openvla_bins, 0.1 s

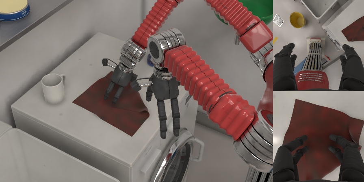R -89 6 1621, -34 62 71, 31 -64 71, 59, tips 19 -38 147, 18 38 147, -18 38 147, -18 -38 146. L 72 64 1168, -1 74 67, -25 -65 72, 126, tips 18 74 147, 18 -74 147, -18 -74 147, -18 74 147. Camera 1973, 1 -74 -67

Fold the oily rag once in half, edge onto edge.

128 129 129 128 128 128 120 128 128 128 128 128 128 128 128 128 128 128 128 128 128 128 128 128 128 255 128 128 128 128 128 128 128 128 128 128 128 128
